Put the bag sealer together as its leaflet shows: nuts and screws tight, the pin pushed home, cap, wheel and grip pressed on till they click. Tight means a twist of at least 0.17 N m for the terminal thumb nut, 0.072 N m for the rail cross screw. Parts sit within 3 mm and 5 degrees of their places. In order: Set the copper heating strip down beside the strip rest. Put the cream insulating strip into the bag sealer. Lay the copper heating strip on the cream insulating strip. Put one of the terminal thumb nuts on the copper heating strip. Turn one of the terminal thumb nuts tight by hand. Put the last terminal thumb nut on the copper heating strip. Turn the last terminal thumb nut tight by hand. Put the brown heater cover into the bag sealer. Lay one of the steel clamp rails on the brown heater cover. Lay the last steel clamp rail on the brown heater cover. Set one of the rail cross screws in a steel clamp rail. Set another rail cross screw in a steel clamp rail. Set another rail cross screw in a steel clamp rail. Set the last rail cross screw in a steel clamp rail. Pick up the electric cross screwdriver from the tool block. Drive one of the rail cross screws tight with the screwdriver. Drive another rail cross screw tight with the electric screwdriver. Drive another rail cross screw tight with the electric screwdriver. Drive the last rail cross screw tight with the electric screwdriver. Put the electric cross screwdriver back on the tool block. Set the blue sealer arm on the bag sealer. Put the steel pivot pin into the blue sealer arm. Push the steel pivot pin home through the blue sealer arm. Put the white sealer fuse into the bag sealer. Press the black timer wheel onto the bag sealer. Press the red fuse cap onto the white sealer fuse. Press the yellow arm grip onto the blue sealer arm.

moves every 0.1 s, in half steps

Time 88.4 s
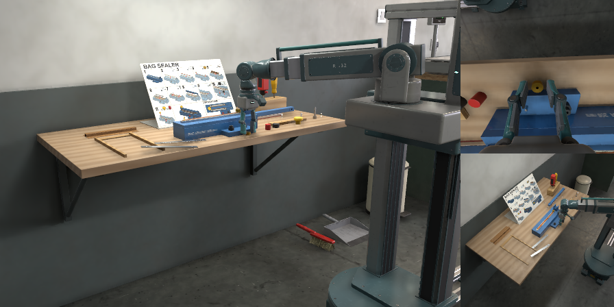C516 R519594672501600500418500443035e540535660

hold
hold
R500500500500500500475
hold
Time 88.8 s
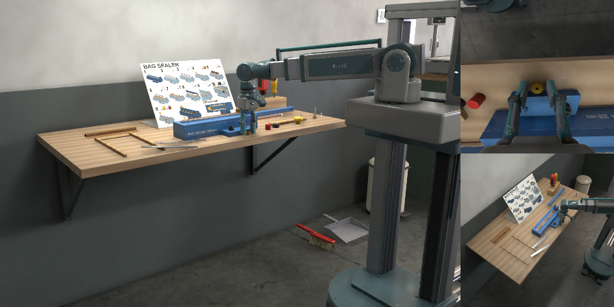C516 R519595672500600500418500443034e540535660

hold
hold
hold
hold
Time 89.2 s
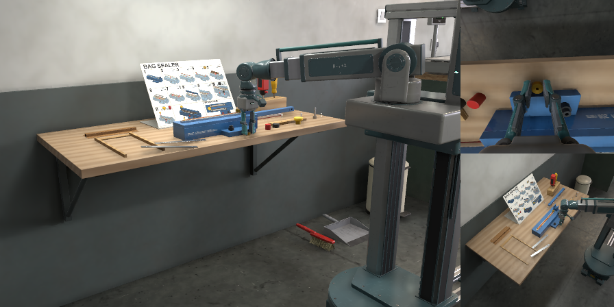C516 R519595672500600500418500443021e540535660

hold
hold
R500482500
R500468500500494500500
R500466500500462500500
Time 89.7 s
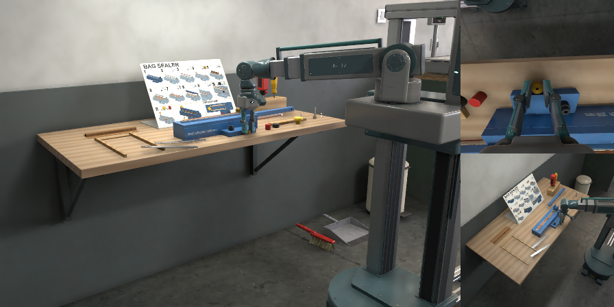C516 R518593672500600500418500442021e540533660

R500478500500424500500
R500490500500394500500
R500498500500380500500
R501500502500376500500
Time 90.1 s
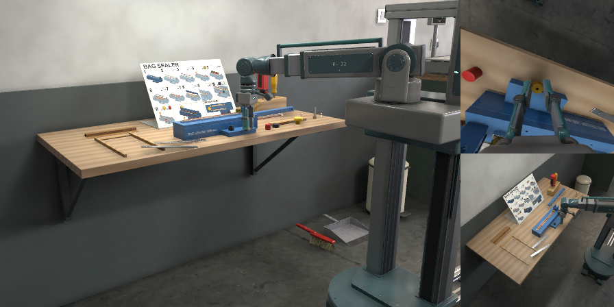C516 R518590672501600500454500411021e540531660

R501500502501376502500
R501500502501376502500
R497494499500380500500
R478470497500402500500
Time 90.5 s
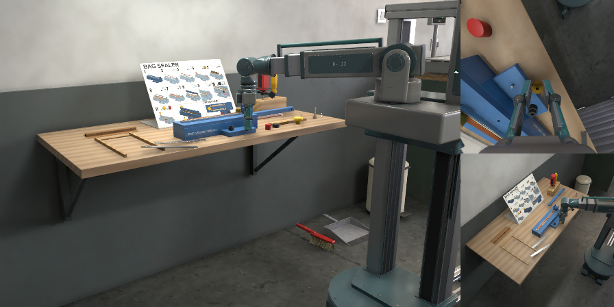C516 R518590673500600500521500402021e540531660

R456444494500430500500
R427432492500448500500
R409436489500454500500
R398446487500452500500
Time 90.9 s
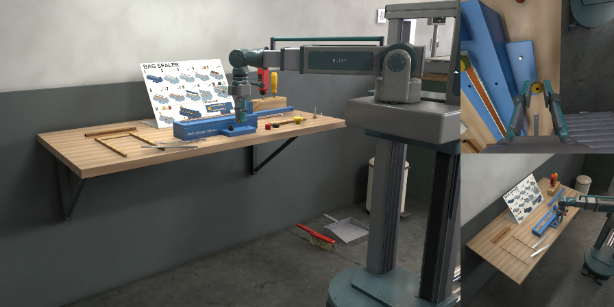C516 R508581671500600500554500416021e531523660

R394456486500452500500
R392464487500452500500
R392470487500452500500
R392474487500452500500
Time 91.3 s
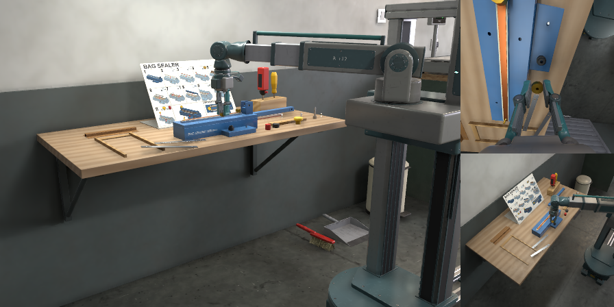C516 R491575669500600501574500433021e514518659

R394476486500452500500
R396478488500452500500
R396480488498452501500
R397486490499452503500
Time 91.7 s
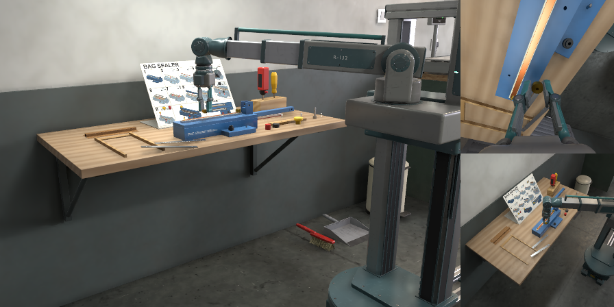C516 R474571667501600501590500455021e498515658

R401490490499454503500
R416496489501460502500
R433502490500470500500
R455508492500480500500
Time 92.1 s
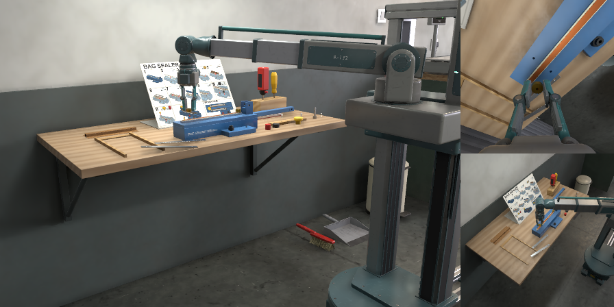C516 R459570665500600500597500477021e484514658

R473514497
R487514498
R495512498
R497506499500498500500
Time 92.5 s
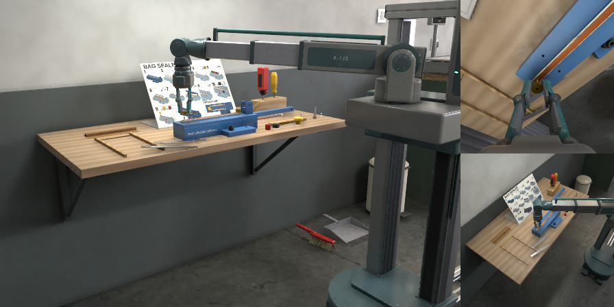C516 R456572665500600500598500482021e481516658

hold
hold
R500500500
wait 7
R499504498
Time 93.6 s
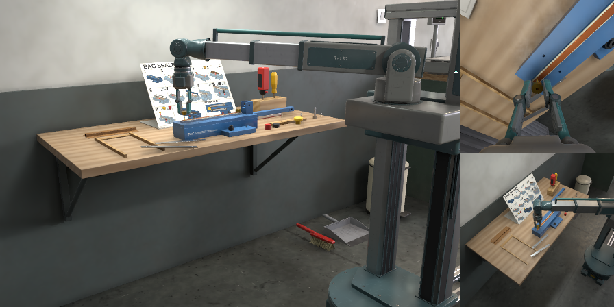C516 R456572665500600500598500482021e480516657

R499506498
R499510498
R500510500
R500512500
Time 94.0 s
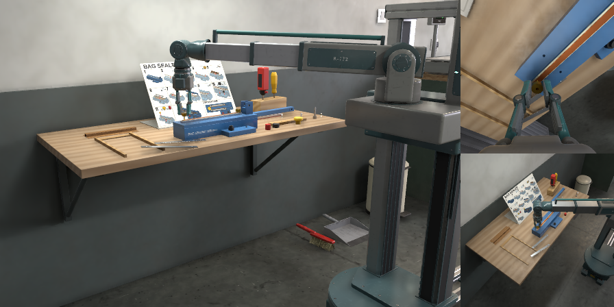C516 R456574665500600500598500482021e480517657

R500514500
R500516500
R500516500
R500512500
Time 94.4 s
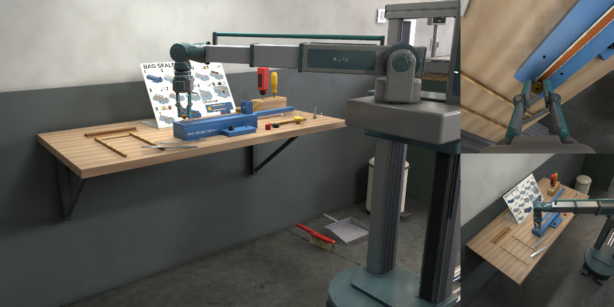C516 R456576665500600500598500482021e480519657

hold
hold
R500502500500544500500
R502502499500586500500
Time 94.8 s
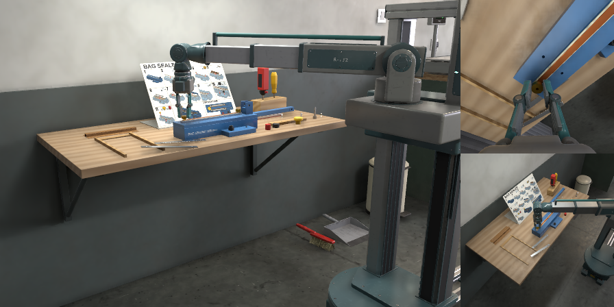C516 R456576665500600500598500478021e480520657

R501504497500620500500
R501504497500634500500
R501504497500638500500
R501504497500640500500
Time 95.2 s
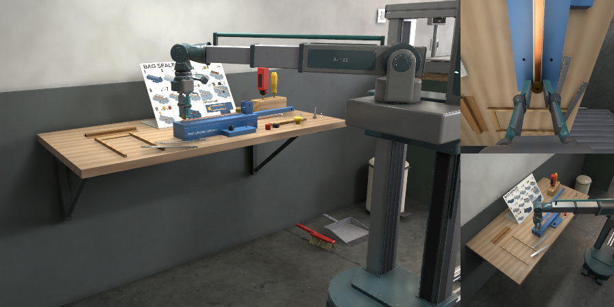C516 R457576665500600500554500416021e481520657

R501504497500640500500
R499504498500640500500
R499504496500640500500
R499504496500640500500
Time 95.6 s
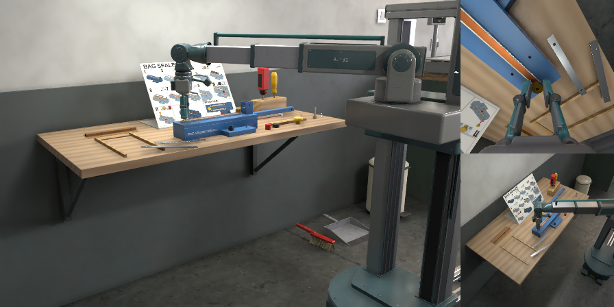C516 R457576664500600500480500402021e481520657

R497504497500640500500
R497504497500640500500
R497504497500640500500
R496504499500640500500
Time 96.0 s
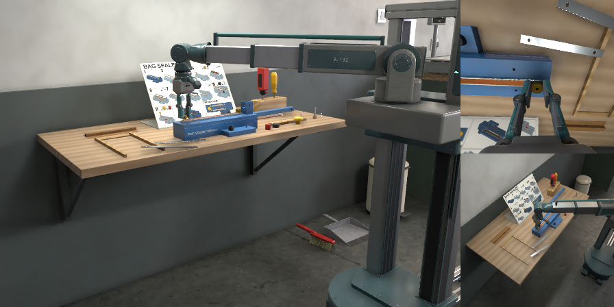C516 R458576664500600500417500444021e481520656

R496504499500640500500
R496504499499640498500
R494504502499640498500
R494504502500640500500
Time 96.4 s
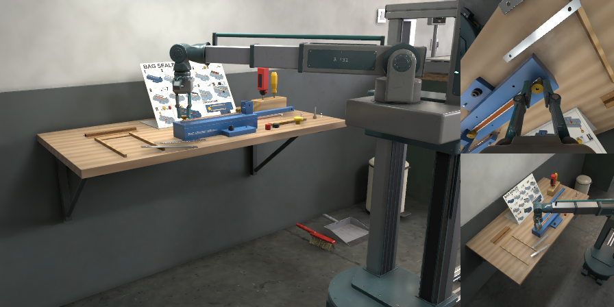C516 R457576663500600500401500517021e480520656

R496504501500640500500
R496504501500640500500
R497504503500640500500
R497504503500640500500
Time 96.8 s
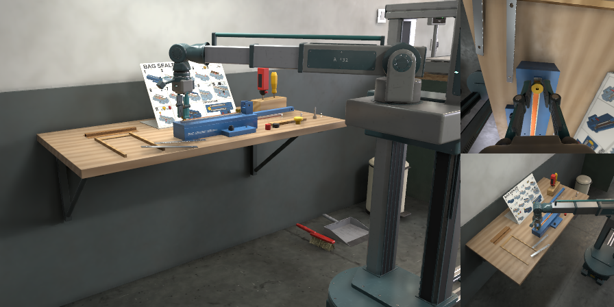C516 R456576663500600500441500581021e480520656

R499504504500640500500
R499504504500634500500
R499504504500598500500
R501504502500556500500
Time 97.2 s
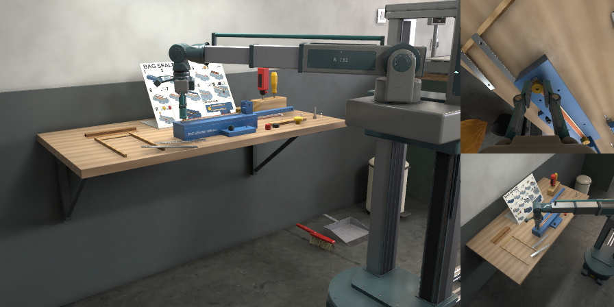C516 R456576663500600500503500600021e479520656

R500504500500524500500
hold
R500504500
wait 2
R500504500500500500515
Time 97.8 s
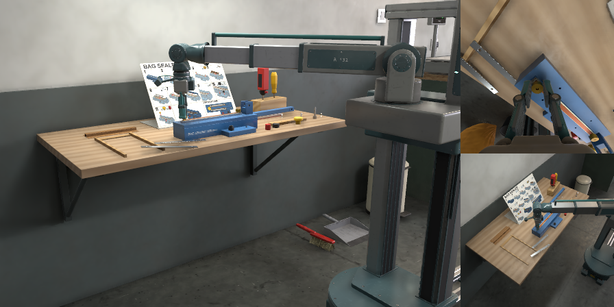C516 R456576663500600500510500600021e479520657

R500504500500500500505
hold
hold
R502498499500476500500
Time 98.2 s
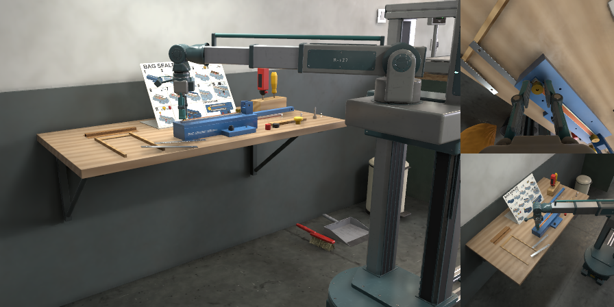C516 R456577663500600500510500600026e479520656

R503498501500434500500
R504498501500396500500
R504498501500372500500
R504500501500362500500
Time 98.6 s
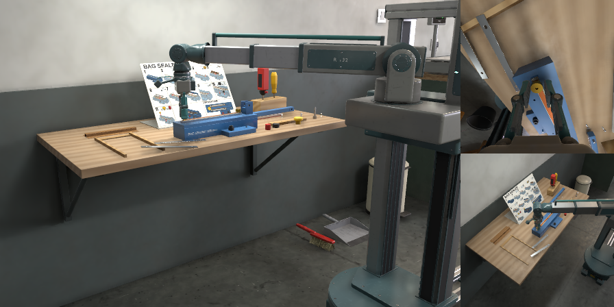C516 R457577663500600500465500594026e480520657

R502500499500360500500
R502500499500358500500
R500500500500358500500
R500500500500358500500
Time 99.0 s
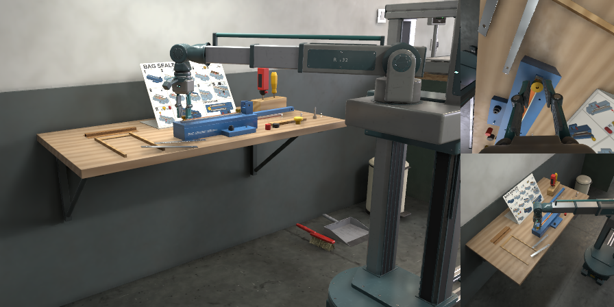C516 R457577664500600500409500542026e481520656

R500500500500358500500
R500500500500358500500
R500500500500358500500
R500500500500360500500
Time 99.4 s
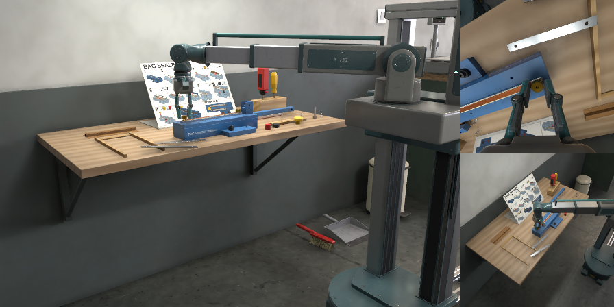C516 R457577664500600500406500466026e481520657

R500500500500360500500
R500500500502358499500
R500500500502358499500
R499500498500358500500
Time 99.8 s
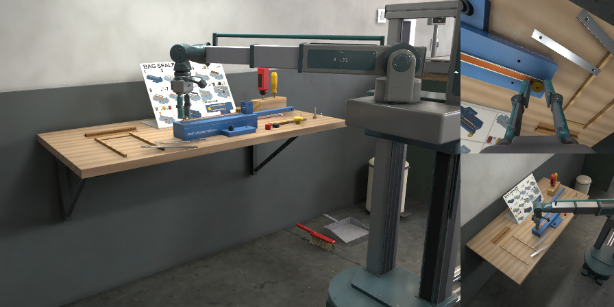C516 R457577665500600500457500410026e481520656

R500500500500358500500
R500500500500358500500
R500500500500358500500
R500500500500358500500
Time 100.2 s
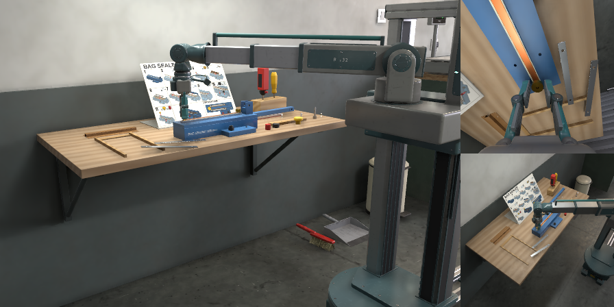C516 R456577665500600500533500406026e480520657

R500500500500358500500
R500500500500360500500
R500500500500360500500
R500500500500358500500
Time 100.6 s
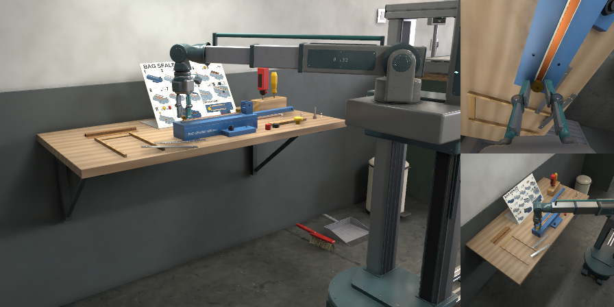C516 R456577664500600500590500456026e480520657

R500500500500358500500
R500500500500358500500
R500500500500358500500
R500500500500358500500
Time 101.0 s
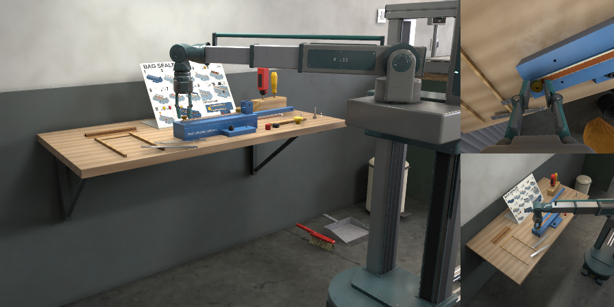C516 R456577663500600500595500532026e480520657

R500500500501358502500
R500500500501382502500
R500500500500424500500
hold
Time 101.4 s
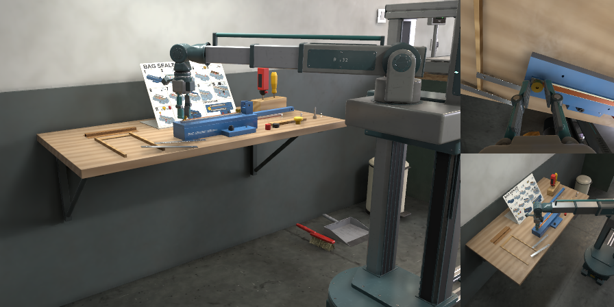C516 R456577663499600500554500584026e480520657

R500500500500486500500
hold
hold
hold
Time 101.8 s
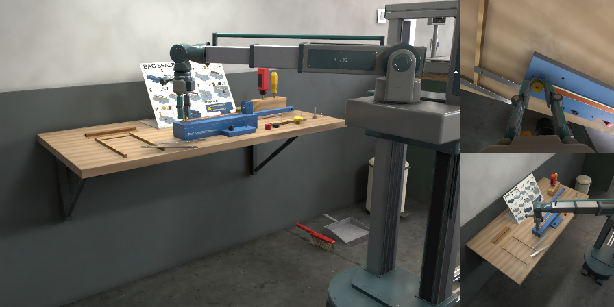C516 R456577663500600500549500587026e480520657

R500500500500500500483
hold
hold
hold
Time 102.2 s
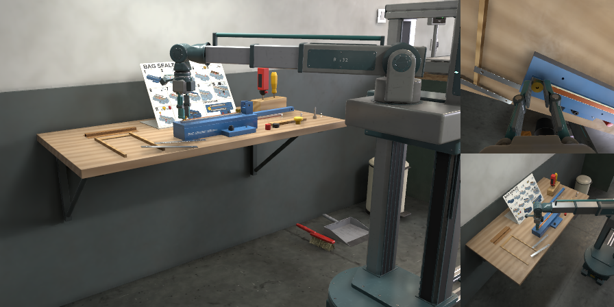C516 R456577663499600500549500587022e480520657

hold
hold
R501500502500508500500
R501500502500548500500
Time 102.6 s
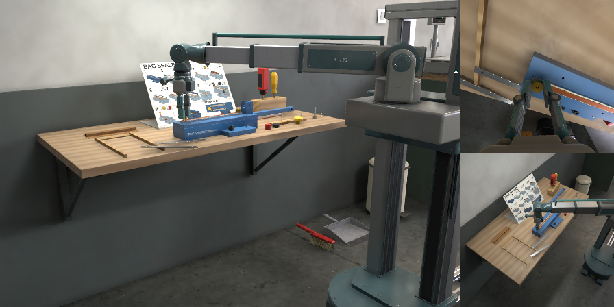C516 R456577663499600500551500586021e480520657

R500500500500592500500
R500500500500626500500
R500500500500642500500
R500500500500650500500
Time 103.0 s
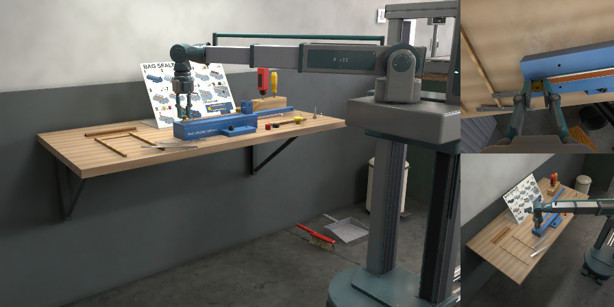C516 R456577663499600500593501536021e480520657

R500500500500652500500
R500500500500652500500
R500500500500652500500
R500500500500652500500
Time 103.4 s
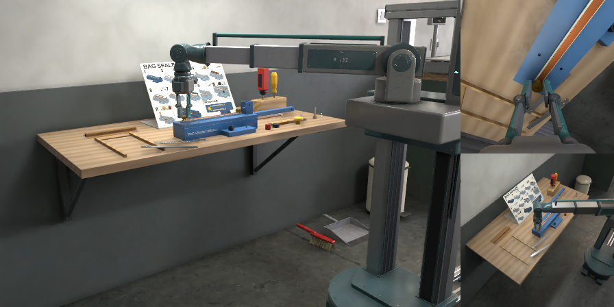C516 R456577664500600501589501455020e480520656

R501500502500652500500
R500500500500652500500
R500500500500652500500
R500500500500652500500
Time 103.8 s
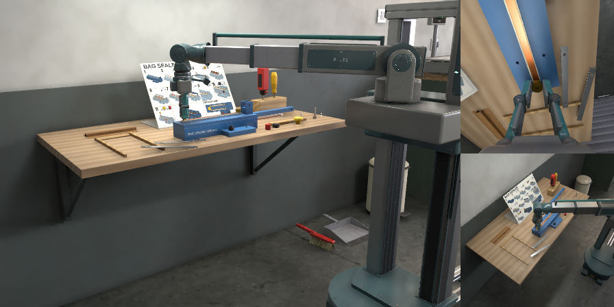C516 R456577665500600501526500404020e480520656

R500500500500652500500
R501500502500652500500
R499500503500652500500
R499500503500652500500
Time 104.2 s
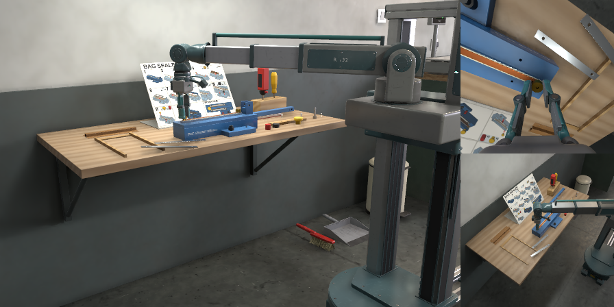C516 R457577665501600500446500416020e480520656

R498500501500652500500
R500500500500652500500
R500500500500652500500
R500500500500652500500
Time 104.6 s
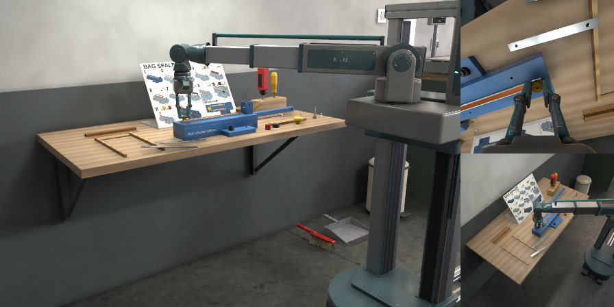C516 R457577664501600500401500484020e480520657

R501500502500650500500
R501500502500650500500
R501502502500652500500
R500502500500652500500
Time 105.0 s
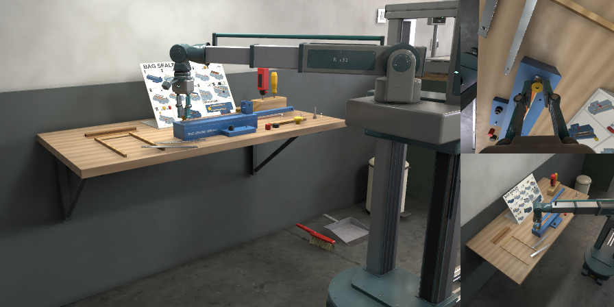C516 R457577663500600499422501562020e480520657

R500502500500652500500
R500502500500652500500
R500502500500644500500
R500500500500606500500
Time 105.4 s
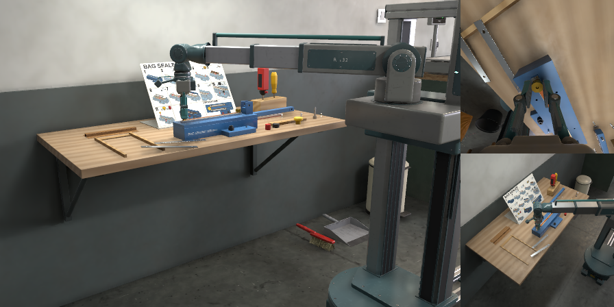C516 R457577663500600499491501600020e480520657

hold
hold
R500500500500508500500
hold
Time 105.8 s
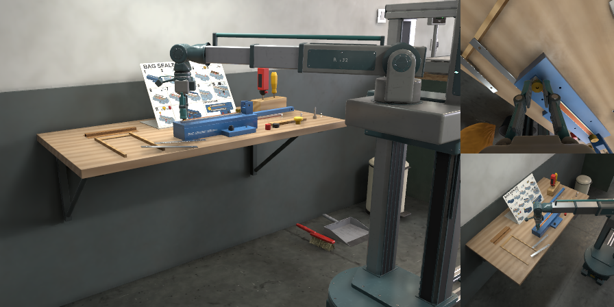C516 R456577663499600499509501600020e480520657

hold
hold
R500500500500500500515
R500500500500500500506
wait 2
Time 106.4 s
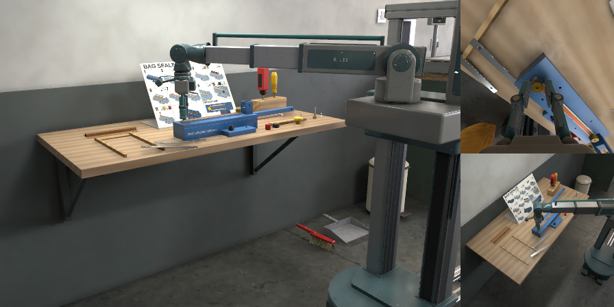C516 R456577663499600499509501600028e480520657

R500500500500476500500
R500500500500430500500
R500500500500388500500
R500500500500364500500
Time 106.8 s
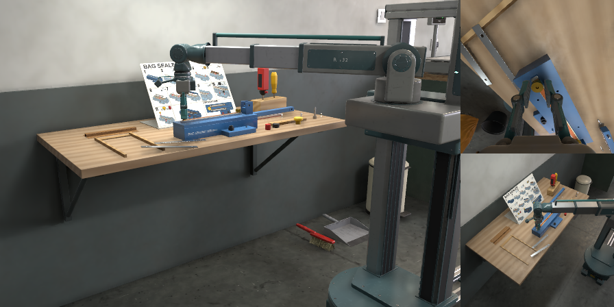C516 R457577663500600499480501598026e480520657

R500500500500354500500
R500500500500350500500
R500500500500348500500
R500500500500348500500
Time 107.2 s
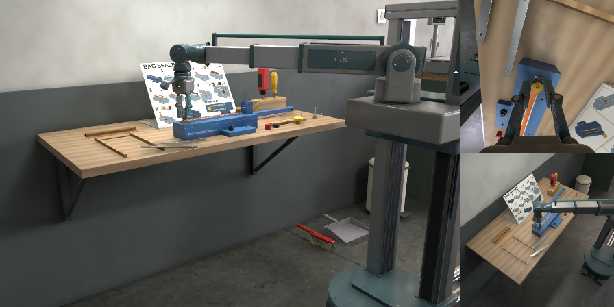C516 R457577663500600499415500553026e480520657

R500500500500348500500
R500500500500348500500
R500500500500348500500
R500500500500350500500
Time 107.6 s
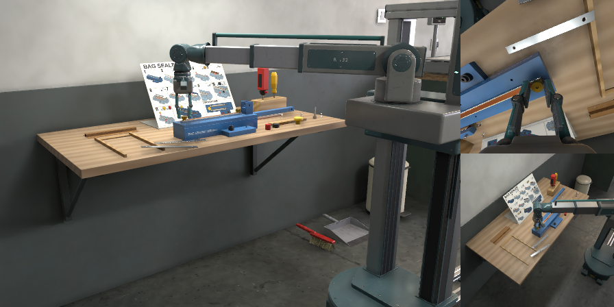C516 R457577664500600500404500472026e480520657

R500500500500350500500
R500500500500348500500
R500500500500348500500
R500500500500348500500
